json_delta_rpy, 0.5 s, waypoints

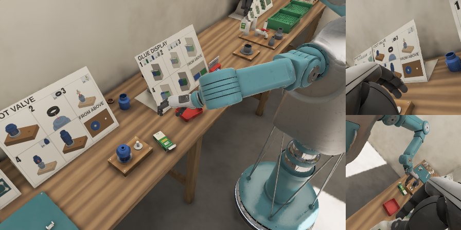R 501 -5 1149, -3 6 -100, -42 90 7, 0, tips 15 37 124, 16 55 125, 6 45 63. L 378 502 901, 36 17 -92, -44 -84 -32, 55, tips 15 -12 125, 21 -82 126, 4 -82 125. Base. Camera -232 922 1628, 58 -41 -71, -58 -82 0

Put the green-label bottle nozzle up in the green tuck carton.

{"right": {"position": {"x": 0.7, "y": -0.1, "z": -0.2}, "thumb": {"thumb_x": 1.2, "thumb_y": 8.0, "thumb_z": -2.3}, "index": {"index_x": 1.0, "index_y": -7.5, "index_z": -2.0}, "middle": {"middle_x": 0.0, "middle_y": -0.1, "middle_z": 0.6}}, "left": {"position": {"x": -54.0, "y": 42.3, "z": -35.8}, "rotation": {"roll": -13.2, "pitch": 12.9, "yaw": 28.0}, "grip": 0.58, "thumb": {"thumb_x": 0.1, "thumb_y": 0.3, "thumb_z": 0.0}, "index": {"index_x": 0.0, "index_y": -0.2, "index_z": 0.0}, "middle": {"middle_x": 0.0, "middle_y": -0.2, "middle_z": 0.0}}, "base": {"forward": 0.0, "left": -0.1, "turn_left": 0.0}}
